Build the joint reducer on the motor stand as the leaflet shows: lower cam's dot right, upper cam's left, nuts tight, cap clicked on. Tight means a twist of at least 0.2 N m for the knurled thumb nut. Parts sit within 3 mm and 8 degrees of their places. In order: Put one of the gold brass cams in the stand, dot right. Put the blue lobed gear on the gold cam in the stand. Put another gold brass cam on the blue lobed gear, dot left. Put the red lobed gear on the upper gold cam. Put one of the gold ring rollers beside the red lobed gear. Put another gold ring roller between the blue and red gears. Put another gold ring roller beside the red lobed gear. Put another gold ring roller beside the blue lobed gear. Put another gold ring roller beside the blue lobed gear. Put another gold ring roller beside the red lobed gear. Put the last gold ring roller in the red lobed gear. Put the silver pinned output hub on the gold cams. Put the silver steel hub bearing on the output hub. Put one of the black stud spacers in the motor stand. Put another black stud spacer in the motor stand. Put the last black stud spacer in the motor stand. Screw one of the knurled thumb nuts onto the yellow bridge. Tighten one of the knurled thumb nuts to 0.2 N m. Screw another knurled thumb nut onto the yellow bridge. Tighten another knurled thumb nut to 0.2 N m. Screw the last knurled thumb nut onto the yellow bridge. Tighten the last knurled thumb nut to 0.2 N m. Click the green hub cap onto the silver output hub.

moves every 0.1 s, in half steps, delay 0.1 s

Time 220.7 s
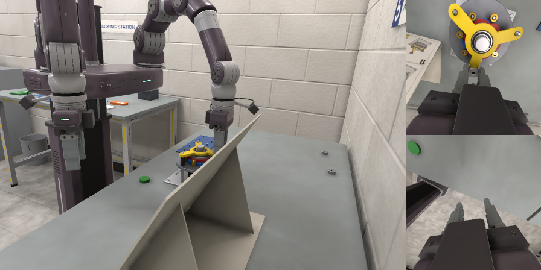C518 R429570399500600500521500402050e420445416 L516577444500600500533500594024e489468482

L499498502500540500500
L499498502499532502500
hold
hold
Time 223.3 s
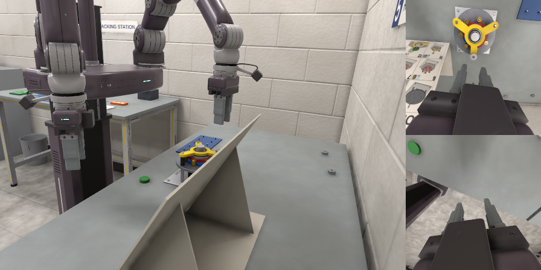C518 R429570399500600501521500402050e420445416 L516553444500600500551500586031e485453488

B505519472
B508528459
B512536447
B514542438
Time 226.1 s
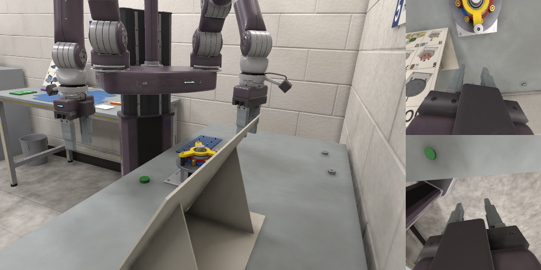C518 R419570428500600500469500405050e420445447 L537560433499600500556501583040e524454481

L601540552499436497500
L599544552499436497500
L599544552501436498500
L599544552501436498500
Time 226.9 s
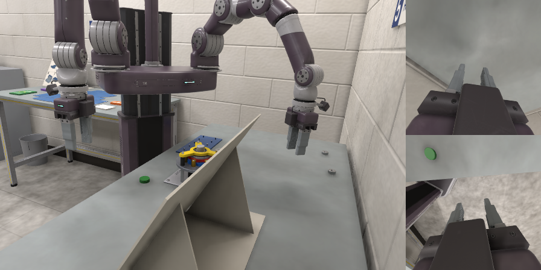C518 R419570428500600500469500405050e419445447 L579578453499600500469500595040e549466487

L598546551500436496500
L598546551501436498500
L597546548501438498500
L590542544499444497500
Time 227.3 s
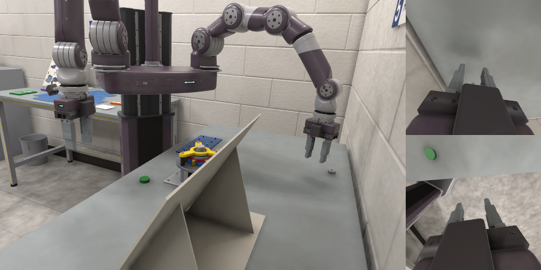C518 R419570428500600500469500405050e419445447 L601588463499600500428499569040e562479493

L577534538500452496500
L553524528502466496500
L530514516501480498500
L514504507499490497500
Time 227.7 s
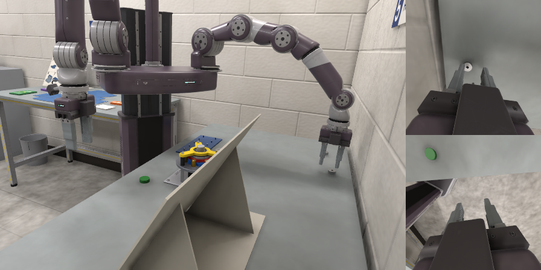C518 R419570428500600500469500405050e419445447 L616596471499600500409499542040e571494499

hold
hold
hold
hold
hold
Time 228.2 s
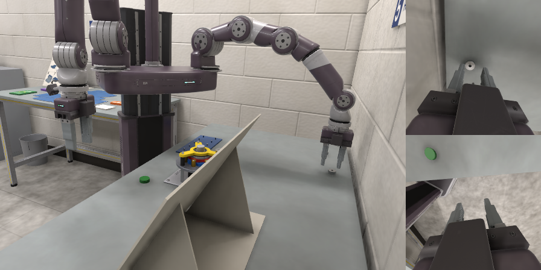C518 R419570428500600500469500405050e420445447 L616596471500600500409500541040e571494499

L498498499
hold
L497498501
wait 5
L502510496
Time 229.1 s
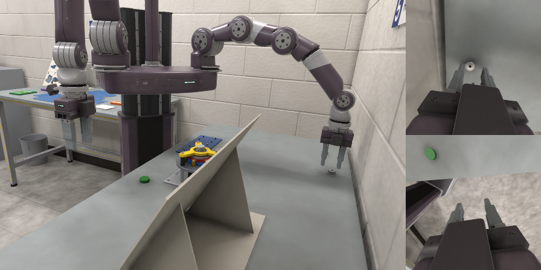C518 R419570428500600500469500405050e420445447 L616596471500600500409500541040e571494499

L505522494
L505526496
L500524500
L499514502
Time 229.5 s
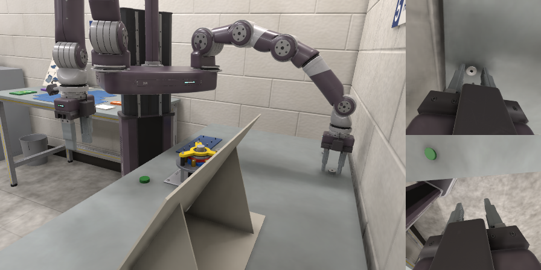C518 R419570428500600500469500405050e420445447 L617601470500600500409500541040e571500499

hold
hold
L499498502500500500460
hold
hold
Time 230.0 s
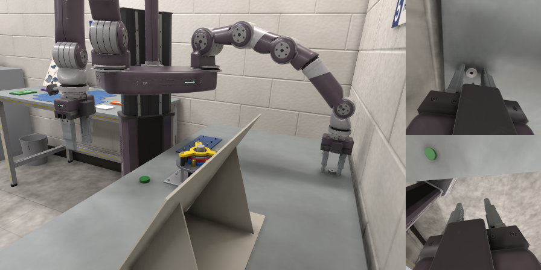C518 R419570428500600500469500405050e419445447 L617602470500600500409500541032e571502499

hold
L497496501
hold
hold
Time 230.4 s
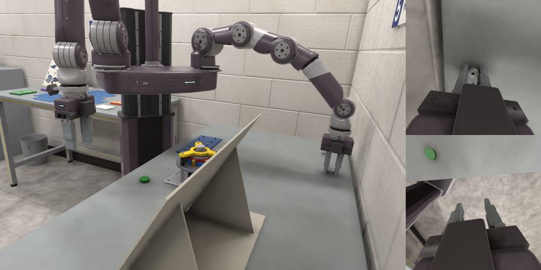C518 R419570428500600500469500405050e420445447 L617602470500600500409500541025e571501499

hold
L497488501500498500500
L490480502500494500500
L470474500500480500500
L449470498500462500500
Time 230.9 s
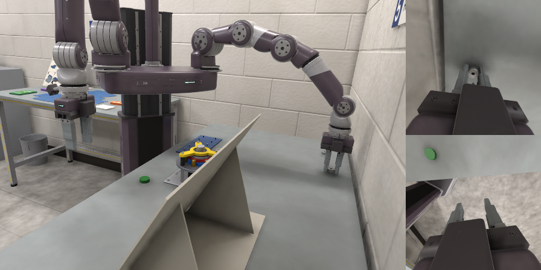C518 R419570428500600500469500405050e420445447 L616600470500600500407500537025e571496498

L425464497500442500500
L403460497502428501500
L389458497501418503500
L385460497501412503500
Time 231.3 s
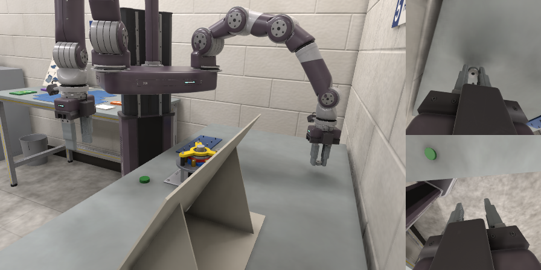C518 R419570428500600500469500405050e420445447 L598592469501600500400501491025e562478495

L382462497501410503500
L382464497501410503500
L383466496501410503500
L382468497501410503500
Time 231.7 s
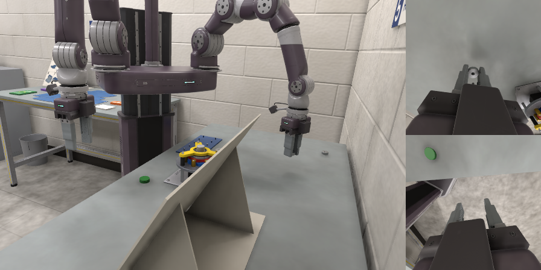C518 R419570428500600500469500405050e420445447 L573584468501600500428501430025e548464492

L382468497499410502500
L382470497499410502500
L382472497501410503500
L385472497501410503500
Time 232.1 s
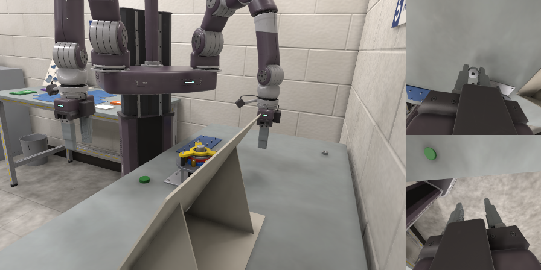C518 R419570428500600500469500405050e420445447 L551579468501600499480500402025e536457490

L385474497499410502500
L383476496499410502500
L385480497499412502500
L391484498501416503500
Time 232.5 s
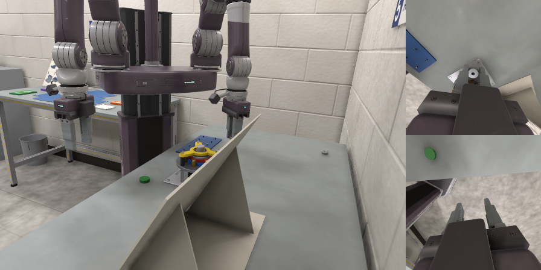C518 R419570428500600500469500405050e420445447 L522573467501600500554499416025e515449489

L408490500501428503500
L427496498499444502500
L446502499499458502500
L462506499499470502500
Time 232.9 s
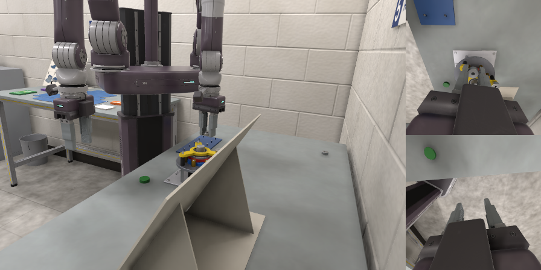C518 R419570428500600500469500405050e420445447 L504571467501600500588499452025e503448489

L476508499499482502500
L488508501500490500500
L496506503
hold
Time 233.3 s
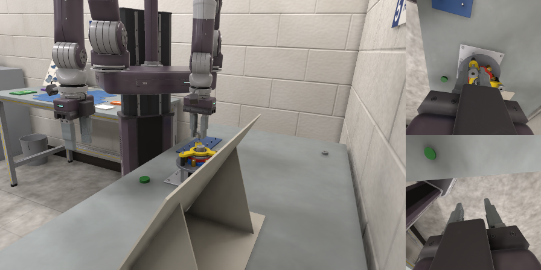C518 R419570428500600500469500405050e420445447 L499573466500600500593500463025e501450487

hold
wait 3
L503498504
hold
hold
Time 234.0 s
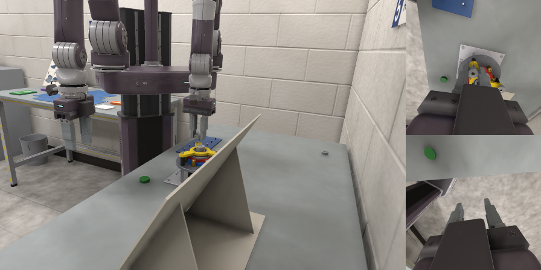C518 R419570428500600500469500405050e420445447 L499573466500600500593500463025e501450487

hold
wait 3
L500502504500490500500
L501508507500482500500
L499512506
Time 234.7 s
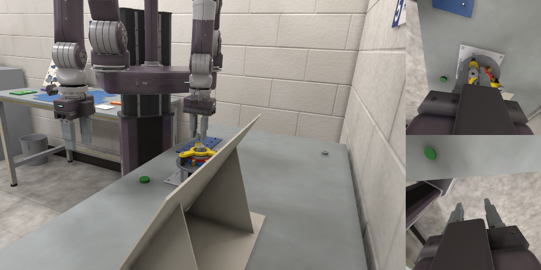C518 R419570428500600500469500405050e420445447 L499574467500600500595500468025e501450487

L501514503
L501508503
L501502503
hold
